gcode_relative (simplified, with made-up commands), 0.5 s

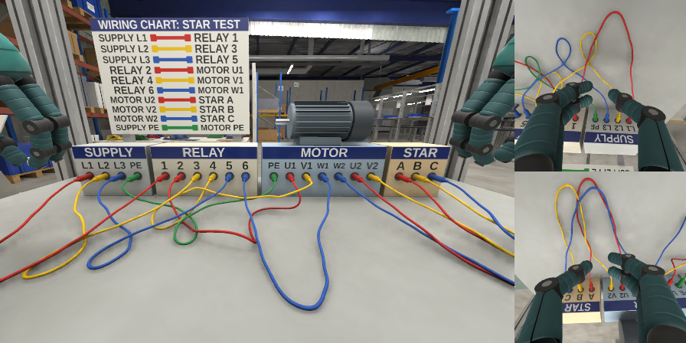R 441 -311 148, 23 0 -97, 1 100 1, 22, tips 0 -20 146, 12 19 147, -12 19 147. L 443 306 143, 22 0 -98, -1 100 0, 22, tips 0 20 146, 12 -19 147, -12 -19 147. Base. Head 0 15. Camera 199 0 183, 97 0 -26, 0 -100 0

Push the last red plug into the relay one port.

T1 G91 G1 X0.0 Y0.0 Z0.0 A0.0 B0.0 C0.0 S22.3
T2 G91 G1 X-2.2 Y1.7 Z0.1 A0.0 B0.0 C0.0 S22.7
